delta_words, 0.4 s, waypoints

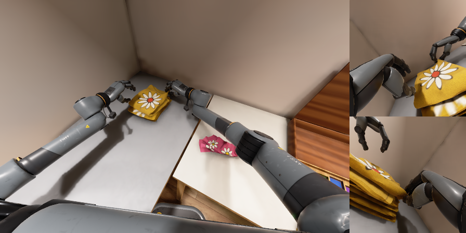R -36 522 612, -55 70 45, -54 -71 44, 1, tips 17 39 123, 24 56 125, 6 57 124, -13 51 121. L -231 460 518, 29 78 56, -34 63 -70, 41, tips 16 -18 123, 26 -76 125, 6 -76 125, -15 -76 121. Base. Camera 1372, 0 78 63, 100 0 0

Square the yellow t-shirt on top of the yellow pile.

R away 1 close 1t501511496i499493498m500497499r500500500 L left 20 down 20 near 30 tipaway 7 tipright 3 open 1t500499500i500500500m500501500r500501500 B500500500
